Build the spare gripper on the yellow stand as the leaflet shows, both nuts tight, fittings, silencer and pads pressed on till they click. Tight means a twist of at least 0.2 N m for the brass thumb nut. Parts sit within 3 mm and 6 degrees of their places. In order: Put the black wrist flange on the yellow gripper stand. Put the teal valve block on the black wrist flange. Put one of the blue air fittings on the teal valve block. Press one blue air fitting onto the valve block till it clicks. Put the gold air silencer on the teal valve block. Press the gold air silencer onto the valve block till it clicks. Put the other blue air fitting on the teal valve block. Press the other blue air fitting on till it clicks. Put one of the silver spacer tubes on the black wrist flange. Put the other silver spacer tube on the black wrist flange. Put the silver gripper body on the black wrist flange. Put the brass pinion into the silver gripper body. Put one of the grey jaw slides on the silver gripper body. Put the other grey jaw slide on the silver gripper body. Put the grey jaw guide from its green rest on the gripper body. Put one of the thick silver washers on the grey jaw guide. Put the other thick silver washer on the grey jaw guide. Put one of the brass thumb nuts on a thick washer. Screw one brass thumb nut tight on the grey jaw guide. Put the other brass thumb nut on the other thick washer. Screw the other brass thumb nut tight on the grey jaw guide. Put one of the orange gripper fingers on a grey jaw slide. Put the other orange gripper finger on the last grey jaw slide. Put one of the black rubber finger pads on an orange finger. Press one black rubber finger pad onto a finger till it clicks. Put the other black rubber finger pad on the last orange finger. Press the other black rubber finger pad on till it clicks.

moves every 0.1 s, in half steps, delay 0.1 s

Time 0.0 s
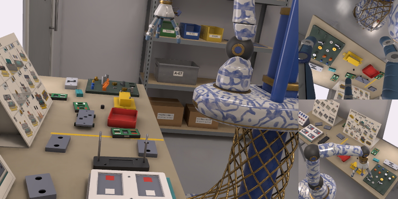C517 R517540629500600499520499402142t500418647i571541647m429541647e586453594

hold
R502500487t500506500i495497500m505497500
R503500468t500512500i490494500m510494500
R505500439i490494500m510494500
R508500413t500509499i491495499m509495499
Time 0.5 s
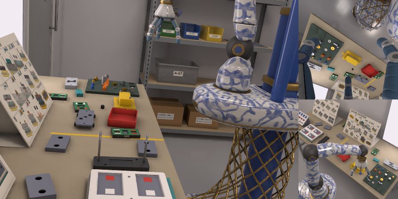C517 R518540622500600499520499402127t500429647i562536647m438536647e590452593

R509498399500502500500t500506500i491495500m509495500
R509498393t500505500i490495500m510495500
R509500390t500506500i491495500m509495500
R510500392t500507500i496498500m504498500
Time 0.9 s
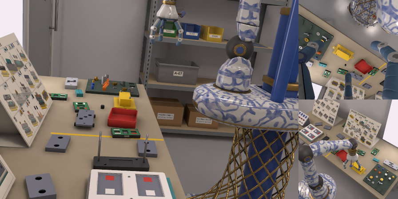C517 R520540599500600501519500402106t500436647i551530647m449530647e597452589

R510500392t500508500i497498500m504498500
R509500390497502500500t500499500m502499500
R509500390t500506501i485491499m515491499
R508498391t500499500i499499500m501499500
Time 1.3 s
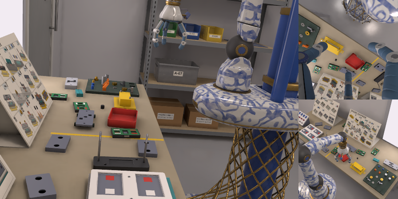C517 R523540575500600501518501402095t500440647i546527647m454527647e599452587

R508498391t500503500i498499500m502499500
R509500390t500502499i506504500m494504500
R509500387497502500500m496502500
R509500390
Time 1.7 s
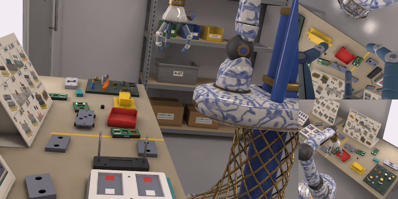C517 R525540548500600501517501402093t500445646i547527647m454527647e594452586

R509500390
R509500390i501500500
R508500391
R509500390497502500500
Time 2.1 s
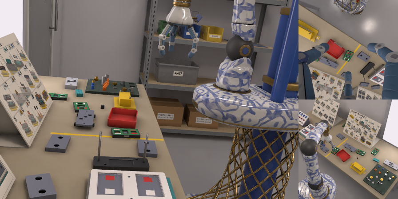C517 R527540527501600501517501402094t500445646i547528647m453527647e582454581

R508504389
R508508391
R509520393
R507538400
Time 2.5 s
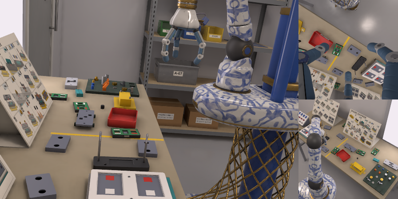C517 R530543500501600501517501401094t500445646i548527647m453527647e568459571

R507556408
R506572420
R506582428
R504586432
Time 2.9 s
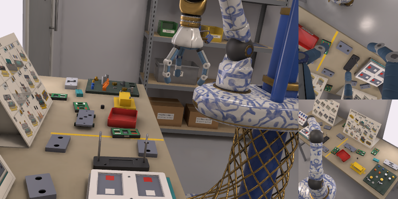C517 R531557485501600501516501401094t500445646i548527647m453527647e558469556

R502588436
R504592438
R505590439
R504590438
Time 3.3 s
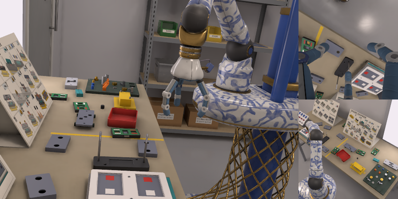C517 R533579469501600501516501401094t500445646i548527647m453527647e553482542

R502576448
R501556462
R501532480
R499512493
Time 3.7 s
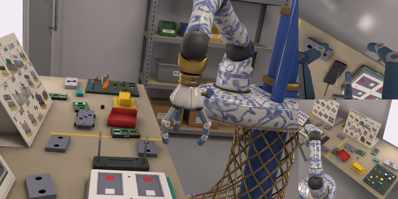C517 R533589462501600501517501401094t500445646i548527647m453527647e551492533

hold
R499500501
hold
R499494501
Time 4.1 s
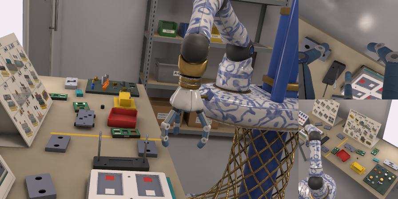C517 R533590462501600500517500401094t500445646i548527647m453527647e551492533

R500480500e494482505
R500464500e494466503
R500456500e499458501
R500460500e500458500
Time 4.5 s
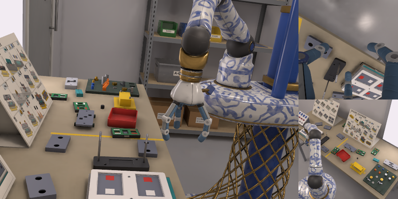C517 R533582462501600500517500401094t500445646i548527647m453527647e551486534

R500468500e500464500
R500484500
hold
hold
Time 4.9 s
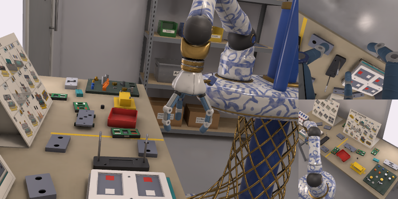C517 R533579462501600500517500401094t500445646i548527647m453527647e551481534

hold
hold
hold
B504500500
B511499500
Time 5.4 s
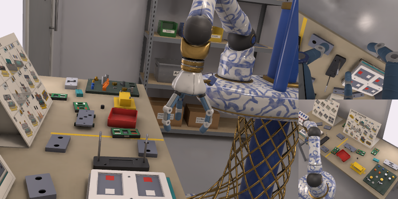C517 R533578462501600500517500401094t500445646i548527647m453527647e550481534

B519499500
B526498501
B532498501
B536498501
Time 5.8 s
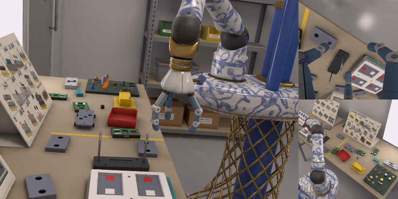C517 R520578460501600500517500401094t500445646i548527647m453527647e539481532

B538498501
B537498501
B535498501
B530498500
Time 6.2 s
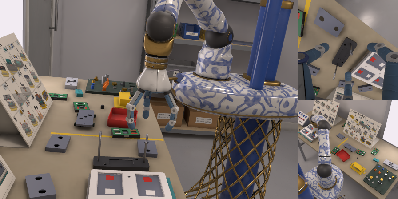C517 R504578457501600500517500401094t500445646i548527647m453527647e523481530

B523498500
R501498501 B515499500
hold
hold
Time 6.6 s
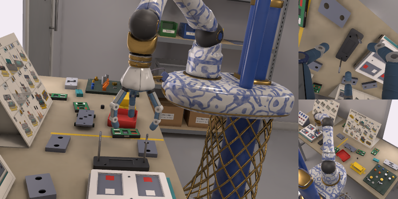C517 R499578457501600500517500401094t500445646i548527647m453527647e516481529

hold
hold
hold
hold
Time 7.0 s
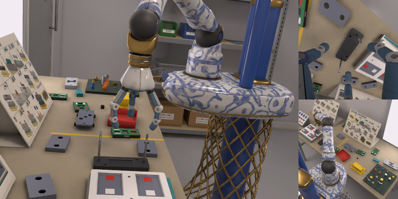C517 R499578457501600500517500401094t500445646i548527647m453527647e516481529

R494502490
R487508477
R482532468500502500500
R479556465
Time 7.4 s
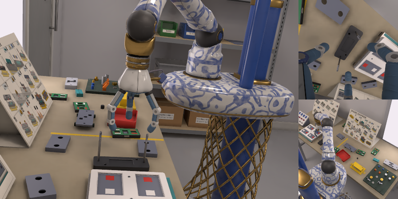C517 R497581452501600500516500401094t500445646i548527647m453527647e516488525

R486574472
R492578485
R496560496
R499538499
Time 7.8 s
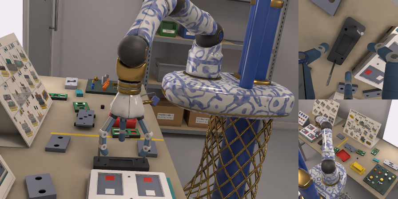C517 R494597448501600501516501401094t500445646i548527647m453527647e515500519

R503518500
hold
hold
hold
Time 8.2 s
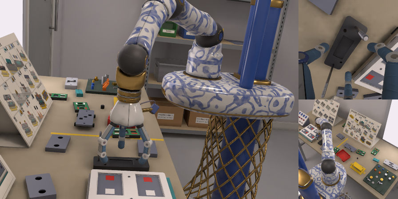C517 R495599448501600500516500401094t500445646i548527647m453527647e515501519

R500506506
R501514510
R501518507
R501522501
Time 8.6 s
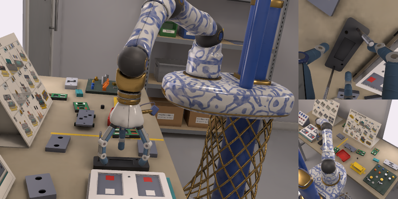C517 R495602450501600500516500401094t500445646i548527647m453527647e514501519

R500524500
R499522499t500503500i498499500m502499500
R500518500t500509500i493496500m507496500
R500512500t500512500i490494500m510494500
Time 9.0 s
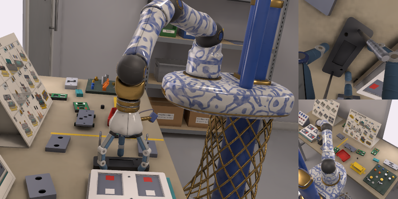C517 R495607449501600500516500401089t500448646i546526647m454526647e514505518

Rt500512500i490494500m510494500
Rt500499500i490494500m510494500
Rt500502500i497498500m503498500
Rt500508499i492495499m508495499
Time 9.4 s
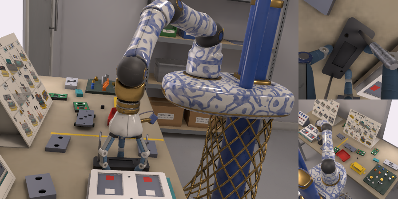C517 R495607449501600500516500401074t500453647i538522647m462522647e514505518

Rt500516497i488492497m512492497
Rt500516497i487491497m513491496
R501500501t500519496i487489496m513488496
R500484500i490488497m509488497
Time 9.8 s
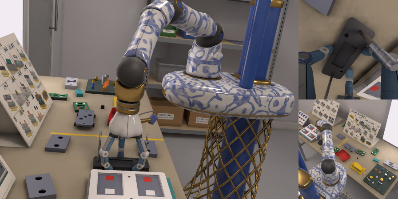C517 R495607450501600500516500401064t500455646i530522645m470522645e514505518

R500460503t500517497i493488498m506487498
R498430510500504500500i496487498m504487498
R496408522500508500500
R492414548500518500500i497487498m503487498
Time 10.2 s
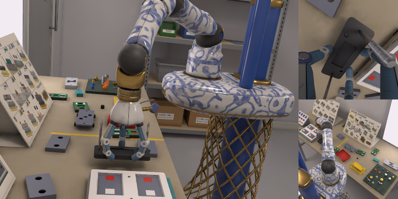C517 R494594452500600500513500401063t500454647i530521645m470520646e514494522

R486436574501528499500
R483462593501536499500i498487498m502487498
R483484601501540499500i490491497m511491497
R481494605501540499500
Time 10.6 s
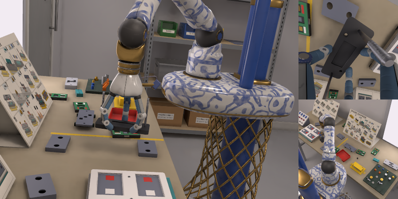C517 R491585471500600499487499401063t500454647i530520646m470520646e514477535

R481498605501540499500
R481498605501540499500i493490497m506490497
R480498606501540499500
R481498605501540499500i496489497m503489497
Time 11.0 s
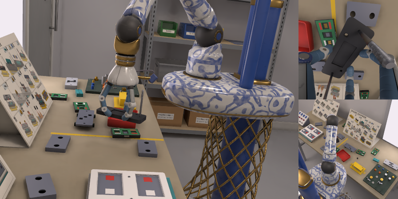C517 R486585497500600499454499411059t500454647i526521645m475521645e515466547

R481498605501540499500
R483498604501540499500
R480498604501540499500
R480498604503540500500i497488498m503488498
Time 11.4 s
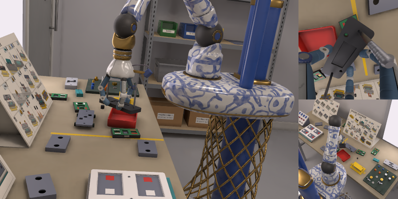C517 R482585517500600499432499427059t500454647i526521645m474521645e516460558

R481498605503540500500
R483498604501540499500
R481498605501540499500
R481498605501540499500i497488498m502488498
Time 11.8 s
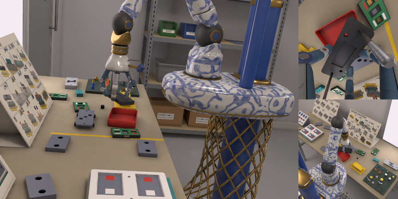C517 R478585543500600499411500454059t500454647i526520645m474520645e517456568

R481498602501540499500
R483500604501538499500
R481502605503534500500
R481506602501526501500i498487498m501488498
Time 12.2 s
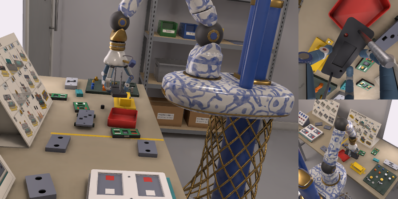C517 R474585563500600500402500478059t500454647i526520645m474520645e517454577

R483508595500520500500
R487508576501512499500
R492508548e489508526
R496504522
